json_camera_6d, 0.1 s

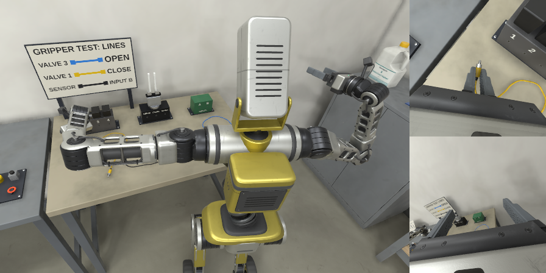R 431 -248 913, -56 -54 63, 80 -14 59, 110. L -580 17 1080, -48 50 72, 65 -36 67, 11. Base. Camera 860, 7 -73 -68
{"right": {"position": [0.431, -0.248, 0.913], "rotation": [0.227, -0.827, -0.514, 0.798, -0.145, 0.585], "gripper": 0.110}, "left": {"position": [-0.580, 0.017, 1.080], "rotation": [-0.595, -0.790, 0.148, 0.645, -0.359, 0.674], "gripper": 0.011}, "base": [0.000, 0.000, 0.000]}

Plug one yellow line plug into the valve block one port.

{"right": {"position": [0.431, -0.248, 0.913], "rotation": [0.227, -0.827, -0.514, 0.798, -0.145, 0.585], "gripper": 0.110}, "left": {"position": [-0.581, 0.004, 1.094], "rotation": [-0.377, -0.886, 0.270, 0.823, -0.188, 0.536], "gripper": 0.000}, "base": [0.000, 0.000, 0.000]}
